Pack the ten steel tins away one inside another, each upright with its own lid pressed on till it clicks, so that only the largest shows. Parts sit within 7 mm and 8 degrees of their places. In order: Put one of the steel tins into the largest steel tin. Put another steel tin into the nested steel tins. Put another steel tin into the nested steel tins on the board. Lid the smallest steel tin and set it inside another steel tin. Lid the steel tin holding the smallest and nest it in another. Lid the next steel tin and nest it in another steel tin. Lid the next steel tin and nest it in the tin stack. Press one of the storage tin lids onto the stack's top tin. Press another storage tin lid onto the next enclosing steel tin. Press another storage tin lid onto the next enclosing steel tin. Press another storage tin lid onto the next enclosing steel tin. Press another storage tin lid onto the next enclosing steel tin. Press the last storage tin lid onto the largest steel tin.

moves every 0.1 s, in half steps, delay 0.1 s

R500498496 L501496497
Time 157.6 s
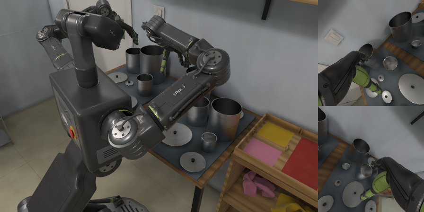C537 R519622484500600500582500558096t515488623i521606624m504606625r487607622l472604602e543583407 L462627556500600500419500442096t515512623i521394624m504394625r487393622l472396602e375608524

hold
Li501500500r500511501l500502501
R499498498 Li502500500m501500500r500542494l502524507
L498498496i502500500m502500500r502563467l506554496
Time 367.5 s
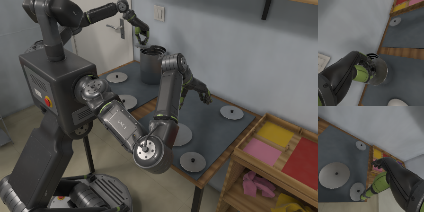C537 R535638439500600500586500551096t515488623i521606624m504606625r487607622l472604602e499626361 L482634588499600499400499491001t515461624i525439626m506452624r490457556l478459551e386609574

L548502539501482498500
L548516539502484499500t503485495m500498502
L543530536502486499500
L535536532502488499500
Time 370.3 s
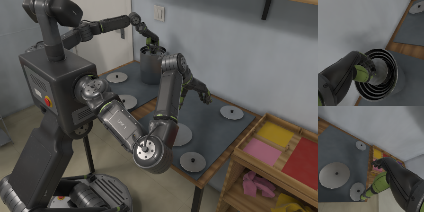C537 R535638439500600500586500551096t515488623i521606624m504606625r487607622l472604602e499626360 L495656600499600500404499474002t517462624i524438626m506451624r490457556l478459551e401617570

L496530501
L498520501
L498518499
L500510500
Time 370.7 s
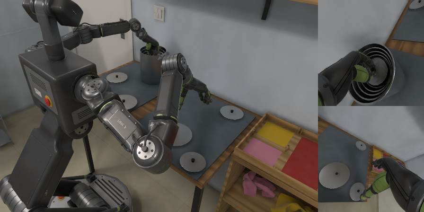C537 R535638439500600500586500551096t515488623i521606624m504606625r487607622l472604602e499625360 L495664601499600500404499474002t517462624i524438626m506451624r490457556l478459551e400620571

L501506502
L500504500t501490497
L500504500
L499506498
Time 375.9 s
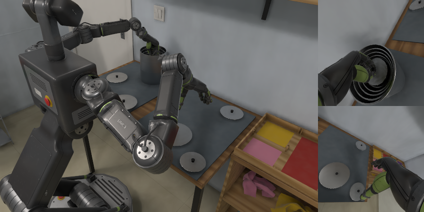C537 R535638439499600500586500551096t515488623i521606624m504606625r487607622l472604602e499625360 L495662601500600500404499474000t515461624i525438626m506454622r490457556l478459551e401619571

L499508502
L499508502t501489497i498511497m500499501
L498504501
L496502501
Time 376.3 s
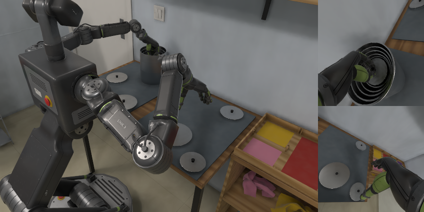C537 R535638439500600500586500551096t515488623i521606624m504606625r487607622l472604602e499625360 L495665601499600500404499473000t516461624i524437627m506454622r490457556l478459551e401621571

L496504501
L498508501
L498510501
L498508501
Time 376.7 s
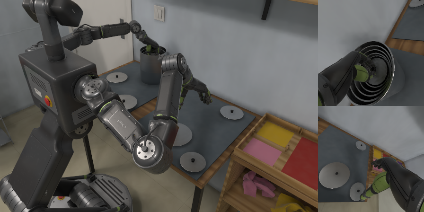C537 R535638439500600500586500551096t515488623i521606624m504606625r487607622l472604602e499625360 L495666601500600500404499473001t516461624i525437627m506454623r490457556l478459551e401622571

L498506501
Lt502487495i497513495m500501499
L496506501t502486494i497514495
Lt502484494m499502499
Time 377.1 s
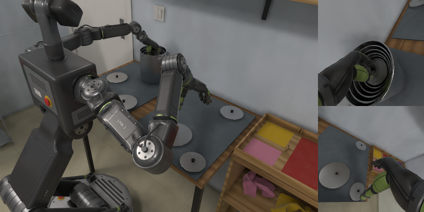C537 R535638438500600500586500551096t515488623i521606624m504606625r487607622l472604602e499625360 L495667601500600500404500474000t516461624i524437627m506454622r490457556l478459551e401622570

hold
hold
L496510499m500502499
L496516499
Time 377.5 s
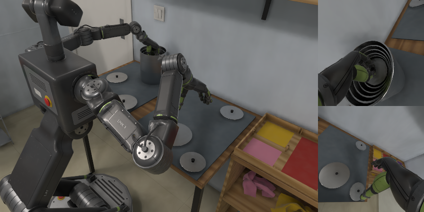C537 R535638438500600500586500551096t515488623i521606624m504606625r487607622l472604602e499625360 L495667601500600500404500474000t515460624i524437627m505454622r490457556l478459551e401622570

L494520500
L494524500
L496528501
L496530501
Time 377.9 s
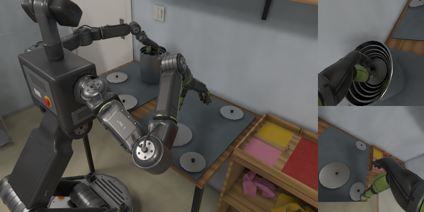C537 R535638438500600500586500551096t515488623i521606624m504606625r487607622l472604602e499625360 L495667601501600500404501473000t515460624i524436627m505454622r490457556l478459551e401623571

hold
hold
L496522501
L496516501
L496508501
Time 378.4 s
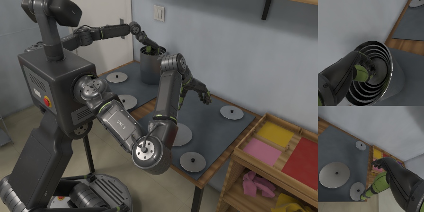C537 R535638438500600500586500551096t515488623i521606624m504606625r487607622l472604602e499625360 L495667601500600500404500473000t515460624i524436627m505454622r490457556l478459551e401623571

L496500499
L494494500
L494490500
L494490500t501490496i498511497m501500500
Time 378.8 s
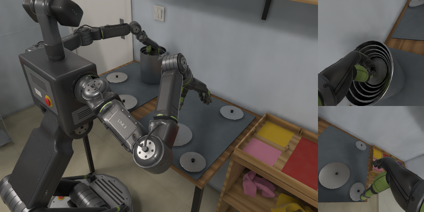C537 R536638439499600500586500551096t515488623i521606624m504606625r487607622l472604602e499625360 L495667601499600500404499474000t515460624i524437627m505454622r490457556l478459551e400622571

hold
hold
hold
hold
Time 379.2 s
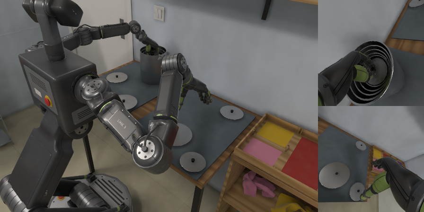C537 R535638439500600500586500551096t515488623i521606624m504606625r487607622l472604602e499625360 L495666601499600500404499474000t516460624i525437627m506454622r490457556l478459551e400622571

hold
L498512499
L498524499
L496526499
L496530499t500488496i498512496m499501500e500510500
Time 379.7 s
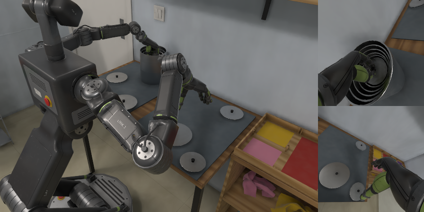C537 R535637438500600500586500551096t515488623i521606624m504606625r487607622l472604602e499625360 L495667601500600500404500473000t516460624i525436627m506453622r490457556l478459551e400623571

L498534501t501486495i498514495m499502499e502506499
L498536501t501485495
hold
hold
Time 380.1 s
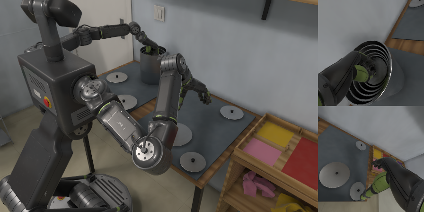C537 R535637438500600500586500551096t515488623i521606624m504606625r487607622l472604602e499626361 L495667600501600500404501473000t515459623i526436627m505453622r490457556l478459551e400622571

L497530503
L499522502
L499512502
L499504502
L499496502
L498490501
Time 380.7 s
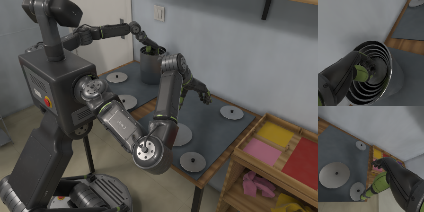C537 R535638438500600500586500551096t515488623i521606624m504606625r487607622l472604602e499626361 L495667600499600500404499474000t515459624i526436626m505453622r490457556l478459551e400622571

L498488501t501488495i497512496
Lt501490496i497511497m501500500
hold
hold
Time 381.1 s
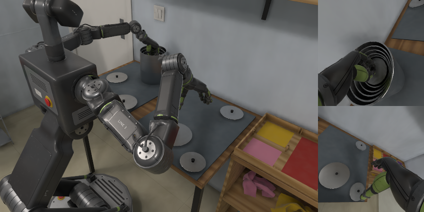C537 R535638439499600500586500551096t515488623i521606624m504606625r487607622l472604602e499626360 L495666601499600500404499474000t515459624i526437626m506453622r490457556l478459551e400621571

hold
L496488501
L494476500
L496462499
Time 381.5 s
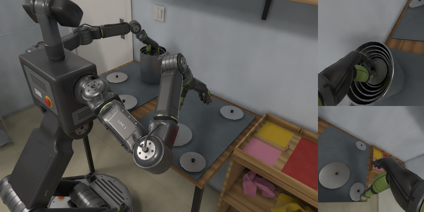C537 R535638439500600500586500551096t515488623i521606624m504606625r487607622l472604602e499626360 L495665601499600500404499474000t516460624i526436627m506453622r490457556l478459551e400621571

L498452499
L497450497
L497456497
L497476497
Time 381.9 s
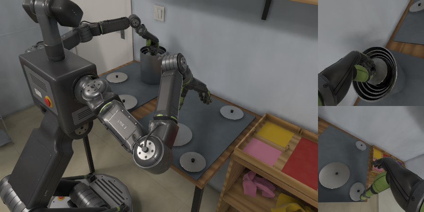C537 R535638439500600500586500551096t515488623i521606624m504606625r487607622l472604602e499626360 L495655600500600500404499474000t516460624i526436627m506453622r490457556l478459551e401616570

hold
L496498501
hold
hold
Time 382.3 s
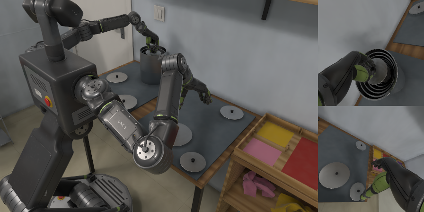C537 R535638439499600500586500551096t515488623i521606624m504606625r487607622l472604602e499626360 L495653600499600500404499474000t516460624i526436627m506453622r490457556l478459551e401615570

hold
L496508501497500497500
L494520502494500493500t499490496i497510497m499500500
L493532504494500493500
L495534503
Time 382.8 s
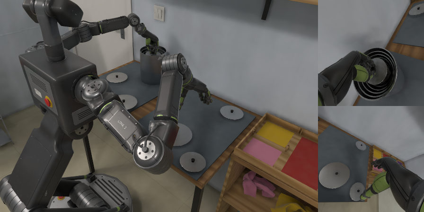C537 R535638439499600500586500551096t515488623i521606624m504606625r487607622l472604602e499626360 L494656600502600497404501474000t515459624i525436627m506453622r490457556l478459551e400617571

L496530501498500499500
L498522501
L498516499
L497512497
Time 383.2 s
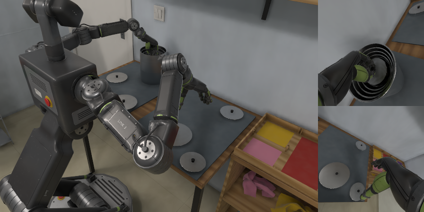C537 R535638439499600500586500551096t515488623i521606624m504606625r487607622l472604602e499626360 L494663601503600495404502474000t515459623i525436627m505453622r490457556l478459551e399622571

L496510501e498496501
L497508503e502498499
L499504502
L498506501
